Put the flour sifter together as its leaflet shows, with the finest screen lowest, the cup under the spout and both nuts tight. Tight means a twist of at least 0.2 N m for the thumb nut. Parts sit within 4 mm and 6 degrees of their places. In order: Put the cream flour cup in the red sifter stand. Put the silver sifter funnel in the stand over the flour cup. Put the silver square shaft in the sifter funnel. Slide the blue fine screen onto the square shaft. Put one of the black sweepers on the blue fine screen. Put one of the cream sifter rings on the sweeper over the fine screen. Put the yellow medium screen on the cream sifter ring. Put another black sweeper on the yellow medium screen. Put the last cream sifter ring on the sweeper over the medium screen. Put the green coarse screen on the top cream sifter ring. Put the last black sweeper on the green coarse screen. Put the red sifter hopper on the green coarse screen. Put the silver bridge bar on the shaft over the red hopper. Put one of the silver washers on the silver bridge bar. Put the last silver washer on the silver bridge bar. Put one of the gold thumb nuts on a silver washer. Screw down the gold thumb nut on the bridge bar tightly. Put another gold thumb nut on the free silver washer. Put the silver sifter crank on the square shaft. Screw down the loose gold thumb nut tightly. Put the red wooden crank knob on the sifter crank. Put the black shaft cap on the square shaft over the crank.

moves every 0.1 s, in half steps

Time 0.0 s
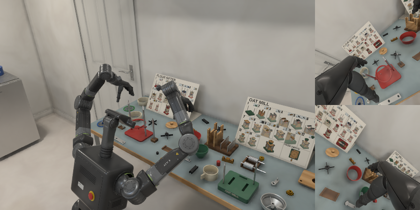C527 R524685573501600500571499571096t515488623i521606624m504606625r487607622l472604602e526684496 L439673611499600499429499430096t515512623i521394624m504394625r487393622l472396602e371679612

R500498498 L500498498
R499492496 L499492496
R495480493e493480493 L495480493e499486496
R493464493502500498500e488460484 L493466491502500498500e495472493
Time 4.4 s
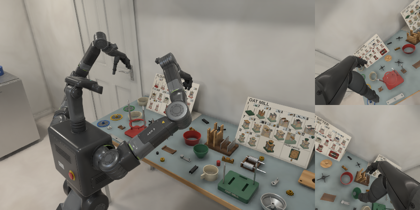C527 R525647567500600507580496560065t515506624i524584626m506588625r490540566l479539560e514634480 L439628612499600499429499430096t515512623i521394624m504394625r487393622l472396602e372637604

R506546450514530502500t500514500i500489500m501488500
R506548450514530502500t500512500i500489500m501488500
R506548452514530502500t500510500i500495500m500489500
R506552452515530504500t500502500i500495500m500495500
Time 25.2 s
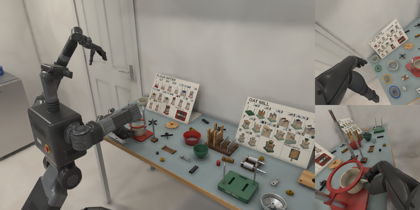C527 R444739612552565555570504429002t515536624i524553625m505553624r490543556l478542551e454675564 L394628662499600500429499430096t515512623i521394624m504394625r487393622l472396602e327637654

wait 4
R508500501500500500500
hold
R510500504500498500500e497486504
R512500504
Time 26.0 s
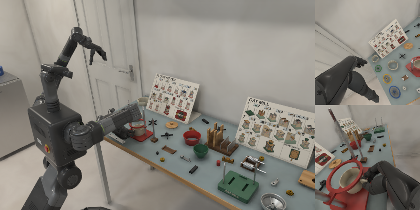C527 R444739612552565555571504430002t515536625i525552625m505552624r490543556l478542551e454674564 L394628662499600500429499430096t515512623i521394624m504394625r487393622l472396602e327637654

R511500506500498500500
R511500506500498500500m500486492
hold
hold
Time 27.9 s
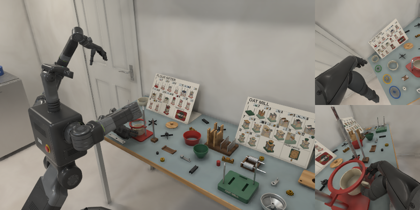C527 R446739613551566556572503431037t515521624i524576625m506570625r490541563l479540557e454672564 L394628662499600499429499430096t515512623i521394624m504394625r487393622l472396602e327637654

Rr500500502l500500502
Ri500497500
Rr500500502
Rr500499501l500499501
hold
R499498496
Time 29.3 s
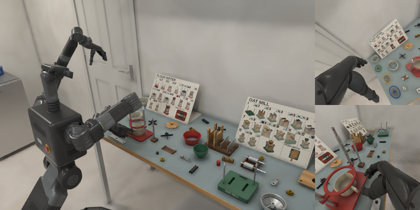C527 R441728601541571557581501441033t515523624i524570625m506570625r490540566l479539560e457654560 L394628662499600499429499430096t515512623i521394624m504394625r487393622l472396602e326637654

R521436455478472509500
R521440455478472509500
R521436457481472507500
R519438456481472507500
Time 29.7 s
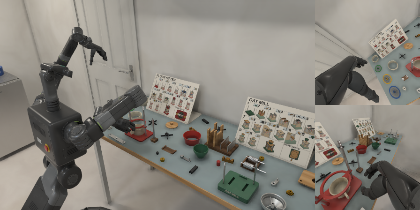C527 R445715592525582552591498459033t515523624i524570625m506570625r490540566l479539560e465639543 L394628662499600499429499430096t515512623i521394624m504394625r487393622l472396602e326636654

R519438458483474507500
R518442460483474507500
R517452466485478506500
R515462472487482504500
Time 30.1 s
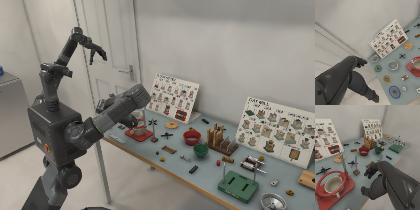C527 R448704584512589545597499476033t515523624i524570625m506570625r490540566l479539560e470630522 L394628662499600499429499430096t515512623i521394624m504394625r487393622l472396602e326636654

R509472481491488503500
R506480489495492503500
R503490494
R501496496498500500500
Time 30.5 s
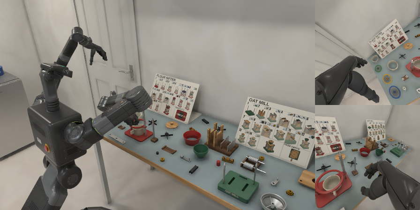C527 R449700581507591542599500483033t515523624i524570625m506570625r490540566l479539560e472629513 L394628662499600499429499430096t515512623i521394624m504394625r487393622l472396602e326636654

R498498498
hold
hold
hold
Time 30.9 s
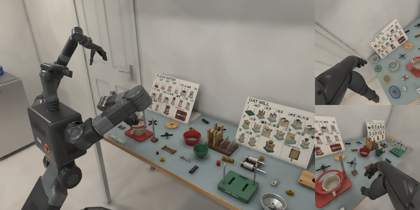C527 R449700581508591541598499483033t515523624i524570625m506570625r490540566l479539560e471629514 L394628662499600499429499430096t515512623i521394624m504394625r487393622l472396602e326636654

R498504502502504498500
R493512507505508497500
R487524516509514495500
R484532522511520496500
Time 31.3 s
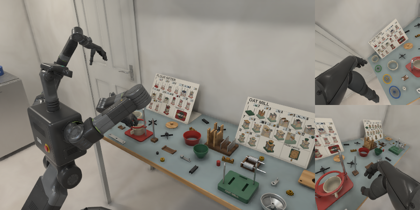C527 R448704584513589544597498475033t515523624i524570625m506570625r490540566l479539560e470630520 L394628662499600500429499430096t515512623i521394624m504394625r487393622l472396602e326636654

R480540527511524494500
R477544531513528492500e463514606
R477548531513530492500e449510607
R477548531513530492500
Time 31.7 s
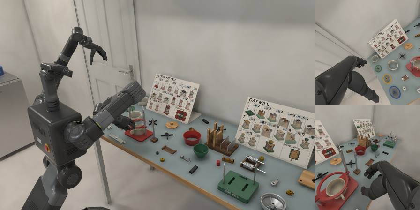C527 R444713591527584548590496456033t515523624i524570625m506570625r490540566l479539560e463633541 L394628662499600500429499430096t515512623i521394624m504394625r487393622l472396602e326636654

R475548530515528492500
R477548529515528492500
R479548529515530492500
R477550529515530492500e474588561
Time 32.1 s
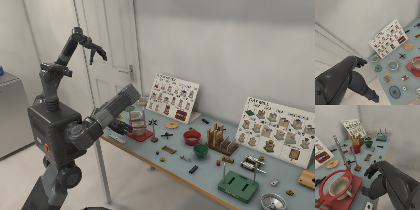C527 R440723597542576549578497437033t515523624i524570625m506570625r490540566l479539560e454644558 L394628662499600500429499430096t515512623i521394624m504394625r487393622l472396602e326636654

R475550530513528492500e484608548 Le500502500
R479548531513528492500e482602540
R492542539513522492500e473574530
R502546541509514495500e478562523
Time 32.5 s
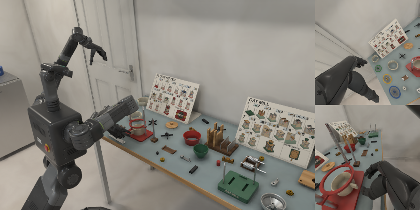C527 R437733605555569547565500424033t515523624i524570625m506570625r490540566l479539560e450664567 L394628662499600500429499430096t515512623i521394624m504394625r487393622l472396602e326636654

R514532541504506499500e491544509
R519526535502502500500e498538502
R520514525e503526496
R514508512
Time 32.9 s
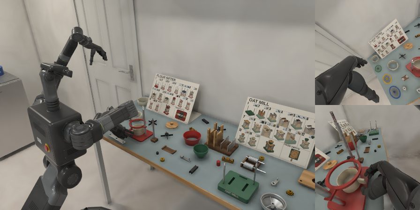C527 R441739612556569546564500423033t515523624i524570625m506570625r490540566l479539560e448672568 L394628662499600500429499430096t515512623i521394624m504394625r487393622l472396602e326636654

R508502503
hold
hold
hold
R500498500e500508498
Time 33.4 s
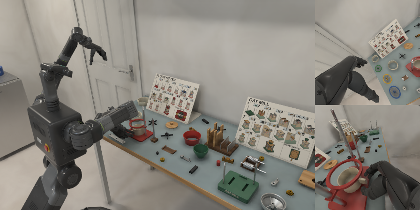C527 R441739613556569547564500423033t515523624i524570625m506570625r490540566l479539560e449672567 L394628662499600499429499430096t515512623i521394624m504394625r487393622l472396602e326636654

R502498502
R504500503
R506502503e502510500
R505500505
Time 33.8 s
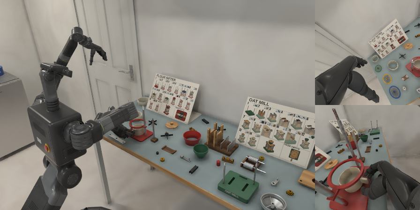C527 R442739614556569547564500423033t515523624i524570625m506570625r490540566l479539560e449674567 L394629662499600499429499430096t515512623i521394624m504394625r487393622l472396602e326636654

R506500503498500500500
R504496503
R502500500
hold
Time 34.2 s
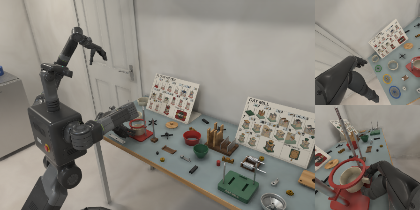C527 R443740615556569546564500423033t515523624i524570625m506570625r490540566l479539560e449674567 L394628662499600499429499430096t515512623i521394624m504394625r487393622l472396602e326636654

R500498498
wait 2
Rt500504500i500495500m500495500
hold
Ri500494500m500495500
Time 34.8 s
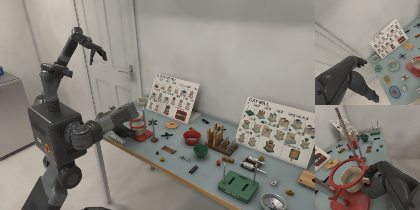C527 R443739615556569546564500423025t515526624i524566626m506566625r490540566l479539560e449674567 L394628662499600499429499430096t515512623i521394624m504394625r487393622l472396602e326636654

Rt500503500i500494500m500495500
Rt500503500i500494500m500495500
Rt500503500i500494500m500495500
Rt500503500i500494500m500495500
